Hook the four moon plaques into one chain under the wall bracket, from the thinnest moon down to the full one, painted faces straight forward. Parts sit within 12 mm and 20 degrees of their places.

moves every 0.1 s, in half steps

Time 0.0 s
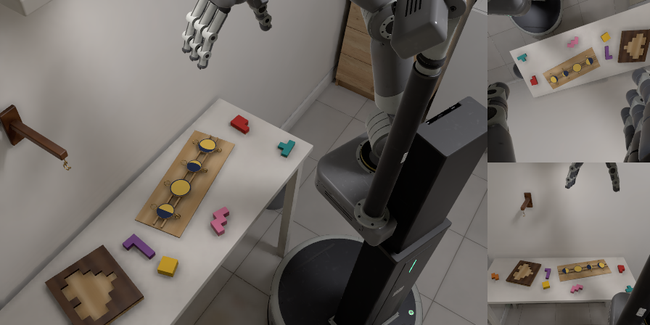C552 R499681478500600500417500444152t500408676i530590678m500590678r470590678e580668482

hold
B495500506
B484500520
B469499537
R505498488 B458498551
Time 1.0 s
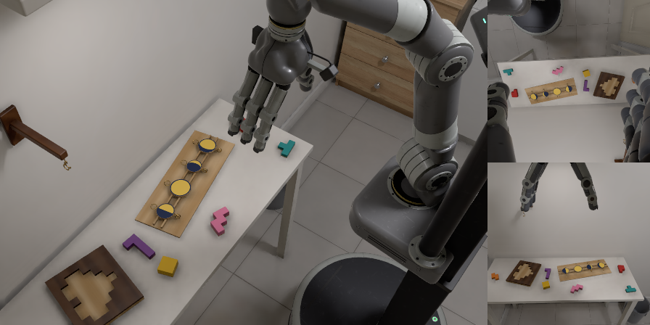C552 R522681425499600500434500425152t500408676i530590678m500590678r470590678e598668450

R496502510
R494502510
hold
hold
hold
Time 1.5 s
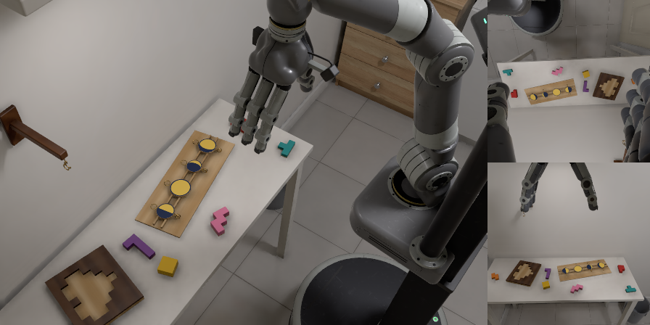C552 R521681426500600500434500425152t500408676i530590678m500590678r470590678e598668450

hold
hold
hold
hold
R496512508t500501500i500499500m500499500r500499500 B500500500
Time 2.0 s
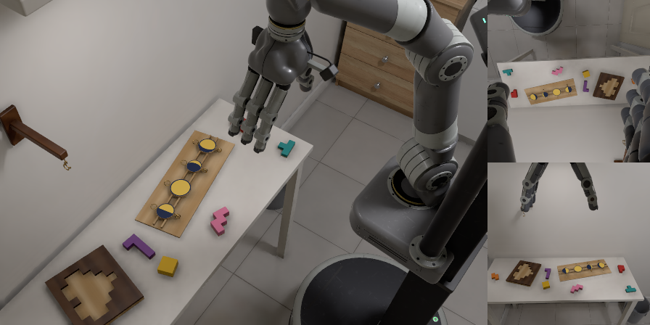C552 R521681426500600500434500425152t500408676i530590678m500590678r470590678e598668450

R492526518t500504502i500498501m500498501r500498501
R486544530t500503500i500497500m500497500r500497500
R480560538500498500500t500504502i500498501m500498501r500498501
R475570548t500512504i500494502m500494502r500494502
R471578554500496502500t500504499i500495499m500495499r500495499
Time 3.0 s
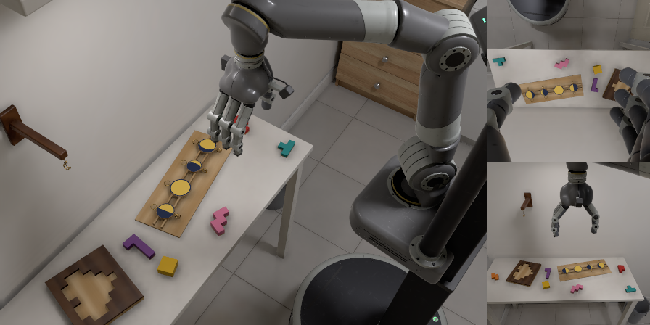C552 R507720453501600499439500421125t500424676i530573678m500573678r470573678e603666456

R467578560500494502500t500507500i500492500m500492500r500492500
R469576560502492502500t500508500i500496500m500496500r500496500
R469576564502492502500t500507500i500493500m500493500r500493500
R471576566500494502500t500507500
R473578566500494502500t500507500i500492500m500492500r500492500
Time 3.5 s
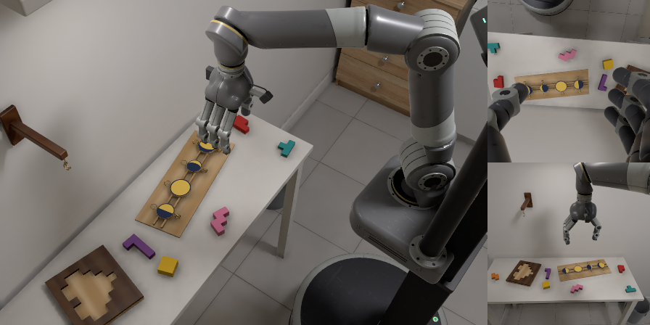C552 R498741471500600499444500417106t500434676i530564678m500564678r470564678e596668458

R471580564500492502500t500507500i500489500m500489500r500489500
R467582564502492502500t500507500i500488500m500488500r500488500
R467580564502494502500t500507500i500490500m500490500r500490500
R469580562500494500500t500507500i500493500m500493500r500493500e448520511
R469582560500492502500t500507500i500495500m500495500r500495500e446524513
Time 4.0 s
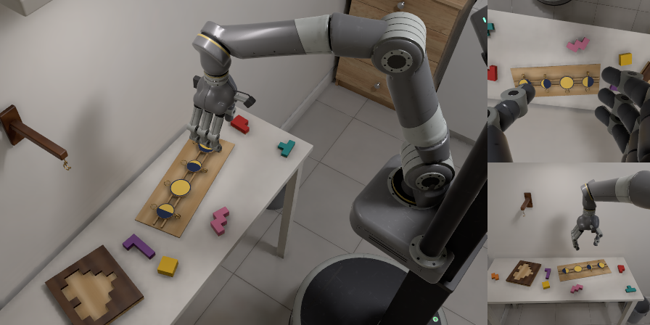C552 R489764488501600499450500413083t500444676i530550678m500550678r470550678e582673462

R467586556502492502500t500508500i500495500m500495500r500495500
R469588558502494502500t500510500i500495500m500495500r500495500
R471586558502494502500t500511500i500495500m500495500r500495500
R471584560500494502500t500504500i500495500m500495500r500495500
R469584560500494502500t500505500i500496500m500496500r500496500
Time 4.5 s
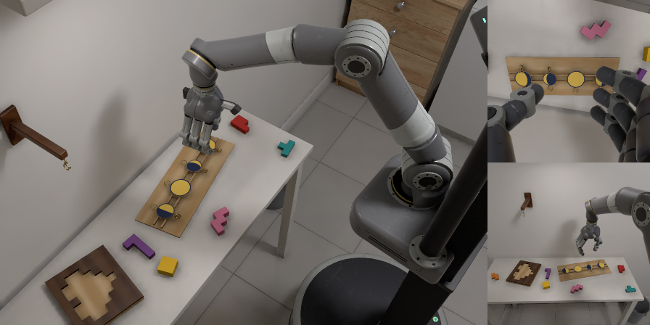C552 R481789505501600499455500411065t500454676i530543678m500543678r470543678e566683469

R469586560502494502500t500507498i500496499m500496499r500496499
R471590556t500503500i500498500m500498500r500498500
R471590550500496502500t500507499i500496500m500496500r500496500
R471592548t500499500i500500501m500500501r500500501
R475592544i500501500m500501500r500501500e454560527
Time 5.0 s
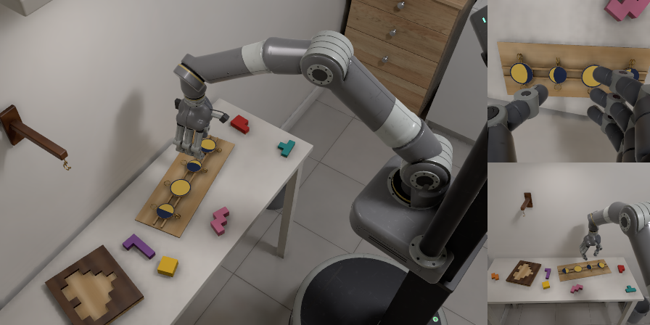C552 R473814520501600499457499409056t500460676i530539678m500539678r470539678e552698480

R480588536
R484578526
R488570522
R490564518
R490558514
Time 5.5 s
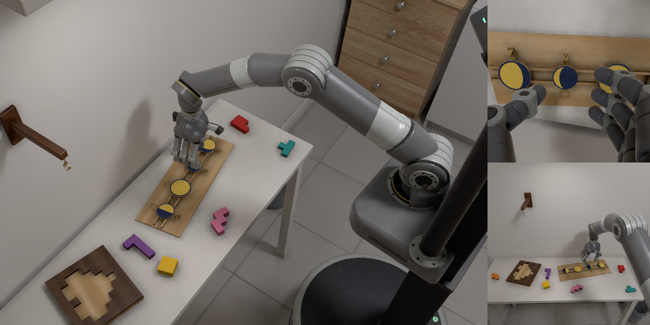C552 R469835526500600499458500409059t500458676i530541678m500541678r470541678e543713486

R492546510
R494530506
R498514502
hold
hold
hold
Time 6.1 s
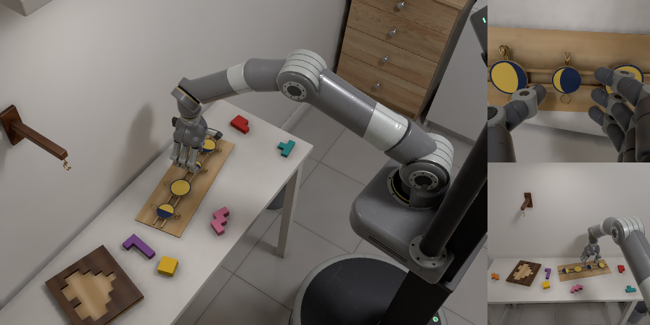C552 R468840528500600500458500409059t500458676i530541678m500541678r470541678e540718488

hold
R500514502
R500530504
R500540506
R502540506
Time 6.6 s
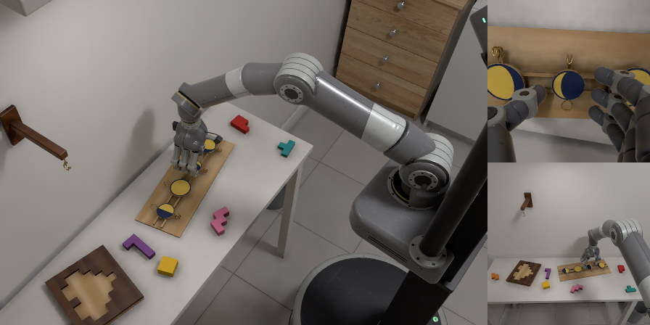C552 R468847529500600500458500409059t500458676i530541678m500541678r470541678e539722489

R502532504
R502524500
R500518500
R500516500
R500510500
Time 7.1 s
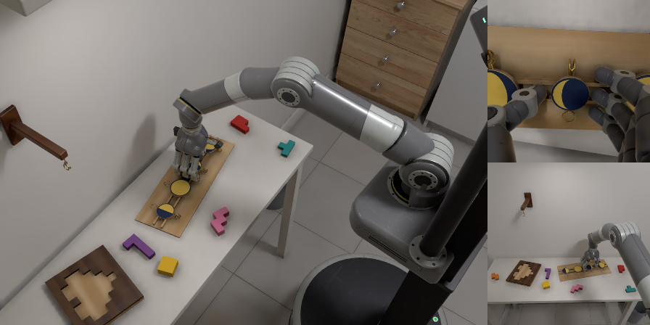C552 R468853529500600500458500409059t500458675i530541678m500541678r470541678e538726490

hold
Rt500504500i500496500m500496500r500496500
Ri500495500m500495500r500495500
Rt500504500r500495500
Rt500504500i500495500m500495500r500495500
Rt500505500i500495500m500495500r500495500
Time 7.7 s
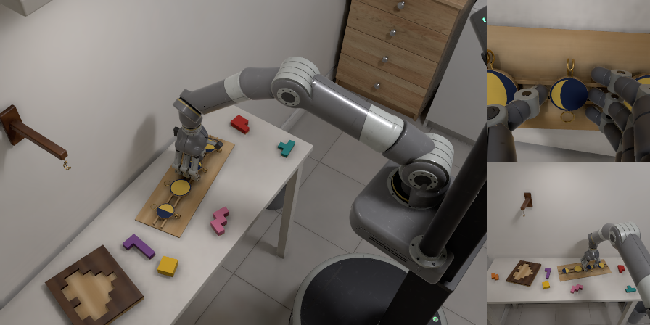C552 R468853529500600500458500409051t500461676i530536678m500536678r470535678e537726490

Ri500495500m500495500r500495500
Rt500499500i500495500m500501500r500495500
Ri500495500r500495500
Ri500495500r500495500
Ri500495500r500495500
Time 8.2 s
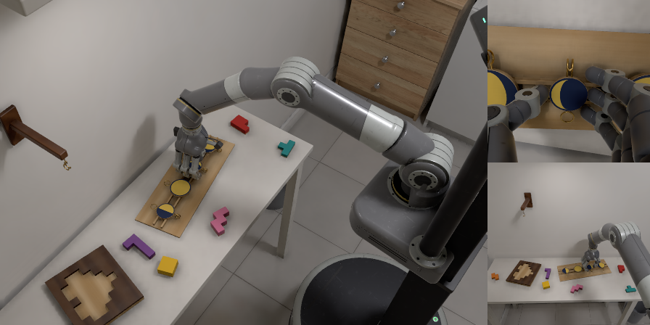C552 R468853529500600500458500409051t500462676i530528678m500536678r470528678e537726490

Ri500495500r500495500
Ri500495500r500495500
Ri500495500r500495500
Ri500495500r500495500
Ri500495500r500495500
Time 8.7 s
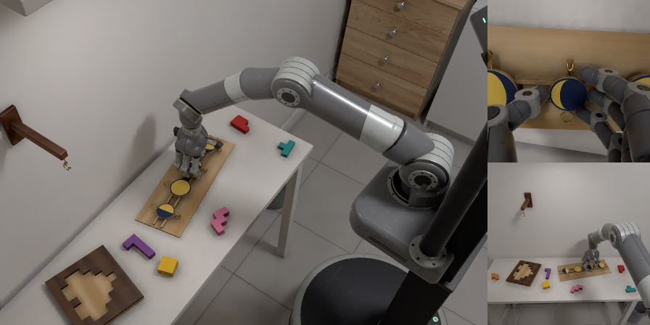C552 R468853529500600500458500409051t500462676i530521678m500536678r470521678e537726490

Ri500495500r500495500
Ri500495500r500495500
Ri500495500r500495500
Ri500495500r500494500
Ri500495500r500494500
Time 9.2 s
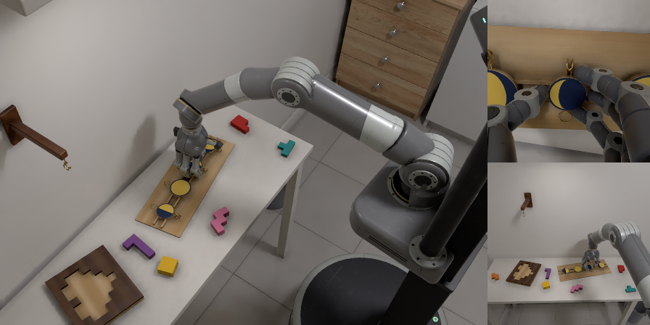C552 R468853529500600500458500409052t500461676i530515678m500536678r470516679e538726490

Ri500494500r500493499
Ri500494499r500493499
Rt500501500i500498499r500497499
Rt500505500i500498499m500498500r500497499
Rt500508499i500498499m500496500r500496498
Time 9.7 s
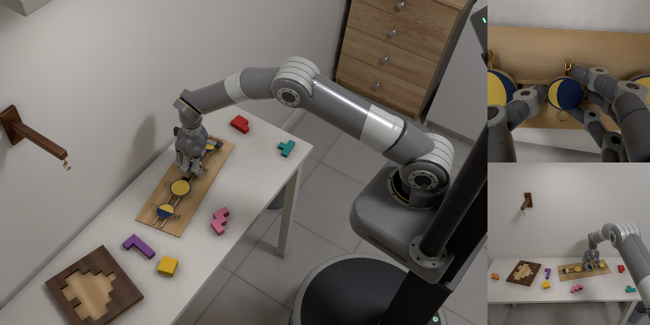C552 R468853529500600500458499409053t500459676i530512679m500536678r470513679e538726490

Rt500509498i500495498m500496499r500494497
hold
Rt500510498i500494497m500497499r500492497
Rt500510498
Rt500511498i500494498
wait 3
R500490498
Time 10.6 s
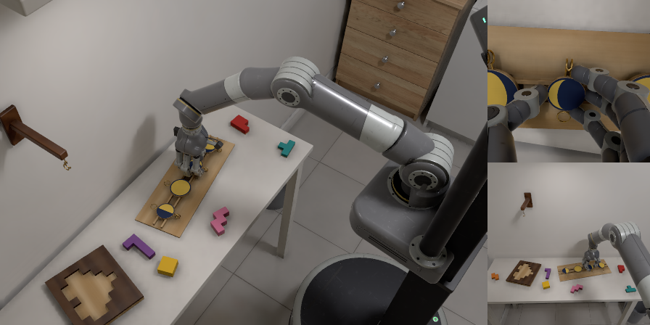C552 R468853529500600500458500409048t500461676i530511678m500532677r470512678e538726490

R500476496
R500460492502500502500
R498452484504500504500
R492438470508502508500e515444458
R485426456510502512500e519434442
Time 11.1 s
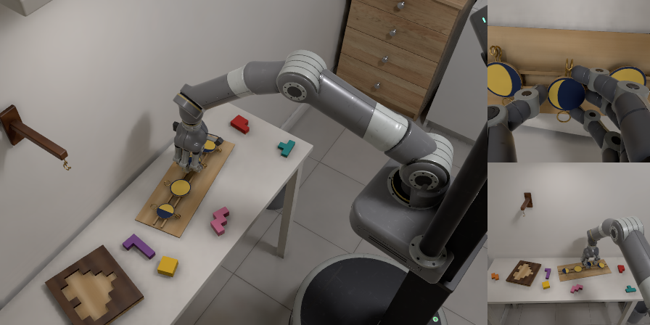C552 R467842525496600503457501410048t500461676i530512678m500532677r470513679e541716485

R479422440514502514500e523430430
R477426430518504516500
R475430428520504518500
R473434426520504518500
R473442422522504520500
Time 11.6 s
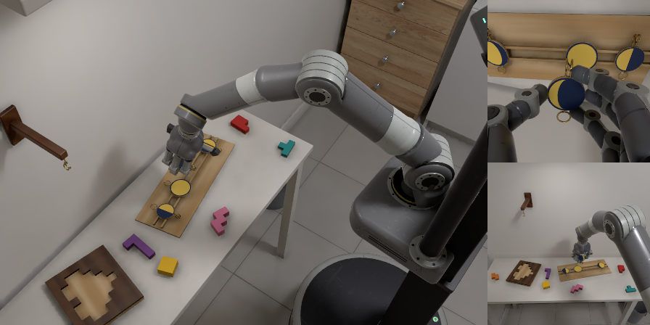C552 R460821506480596520454508412047t500461676i530512678m500532677r470513679e548698463

R471448418524504522500e527472400
R467448414522506522500e527480412
R467446414520506522500e527486418
R467448414520504524500e527490418
R465448414518504526500e527498418
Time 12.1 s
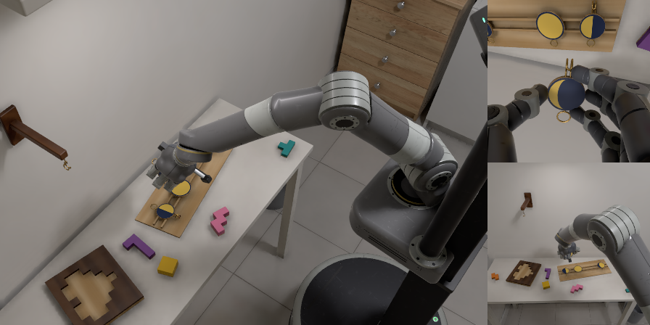C552 R451806483461584539447515416047t500461676i530512678m500532677r470513679e556692439

R469450416516504528500e529506410
R471452418516502528500
R469450416514500528500
R463450416512498528500
R461454421512496528500
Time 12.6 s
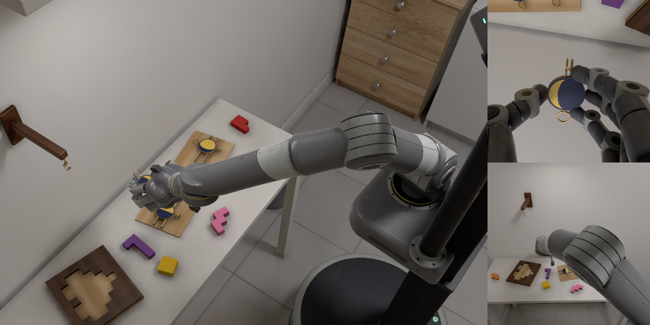C552 R442792460442566549443510418047t500461676i530512678m500532677r470512679e564696414

R461456425512496528500
R459450425510496528500
R459444425510496526500
R459444429512496524500
R457446433512496522500
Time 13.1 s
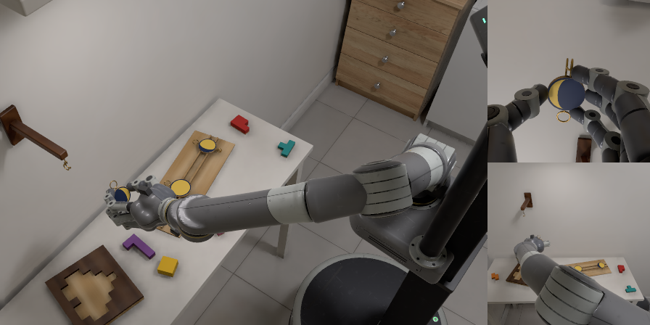C552 R431777439427545551445505417047t500461676i530512678m500532677r470512679e570708395

R459446443510498518500
R465446454506498514500
R472446470504500508500
R478448480
R482460488
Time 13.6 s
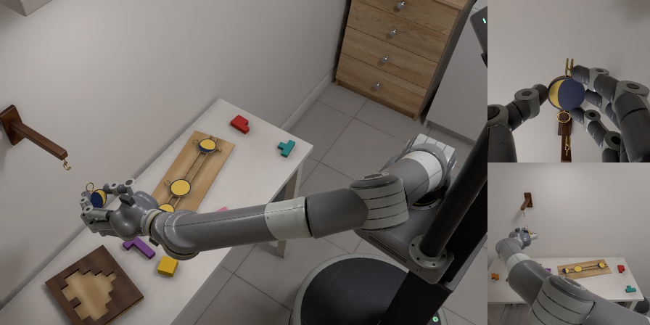C552 R422762427423534553445504417047t500461676i530512678m500532677r470512679e569712393

R488472492500498502500
R494486498
R498496500
hold
hold
hold
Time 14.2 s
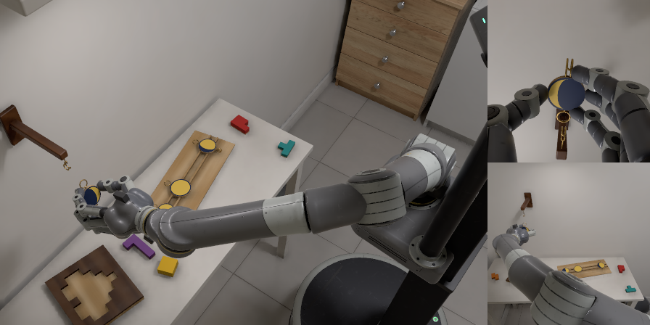C552 R420759426422534553445503416047t500461676i530512678m500532677r470512679e568711394

R496488502
R490474504
R488464504
R490464504
R490468506
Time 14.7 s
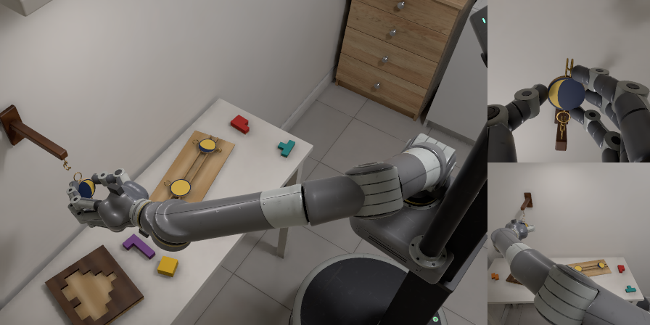C552 R417752427422534553445503416047t500461676i530512678m500532677r470512679e566709397

R488474506
R486482508
R488492510
R490496508502498500500
R490498508
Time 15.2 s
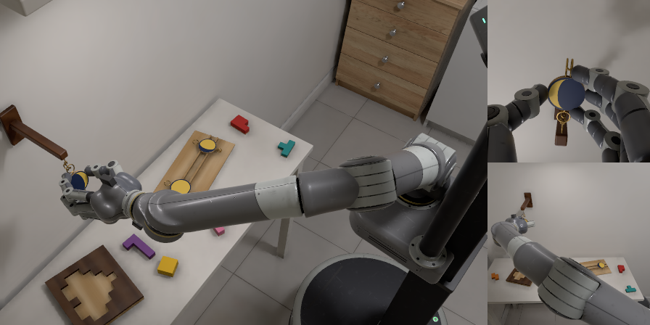C552 R414748429422534552445504416047t500461676i530512678m500532677r470512679e564708401

R494504504500500500500
R498508502
R500508500502500504500i500493497r500494498
R498508502504500508500
R496510504506500510500
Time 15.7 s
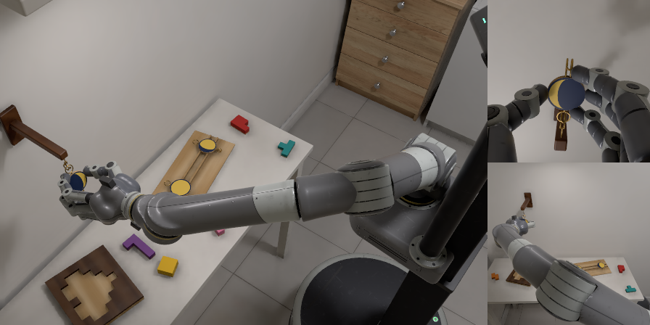C552 R413750430421531553445503416047t500461676i530511678m500532677r470513679e563711399

R494508506508500512500t500509498i500494498
R494508506510500514500t500508499m500499500r500494498
R494508506510500514500
R494506506510500514500
R494504506510500516500t500507499i500495498r500495499
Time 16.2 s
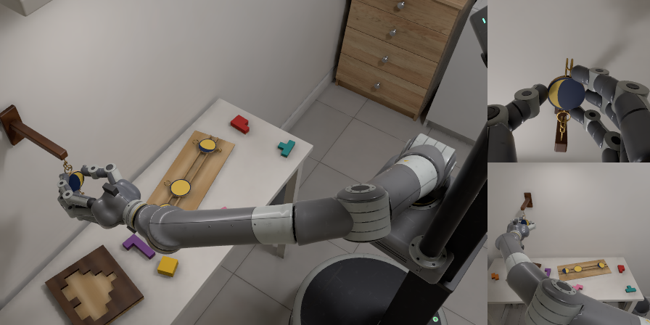C552 R411752431418516555445504417048t500461676i530511678m500532677r470513679e563722391

R494506504512500516500
R492508504512500516500t500508498i500494498r500494498
R494506504510500514500t500510498m500498499
R496504502506500510500t500508499m500498500
R500502500504500506500t500507499m500499500r500495498
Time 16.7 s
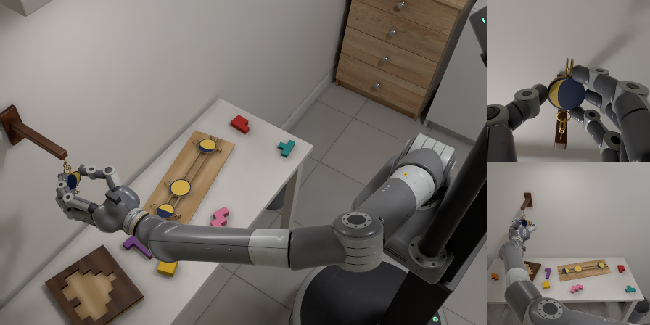C552 R409753432417501556444504417047t500461676i530512678m500532677r470512679e562737385

R500500500
Ri500495498
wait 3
Rt500504499i500497499r500497499
Rt500499500i500499500m500499500r500499500
Rt500498500i500502500m500502500r500502500
Rt500497500i500503500m500503500r500503500
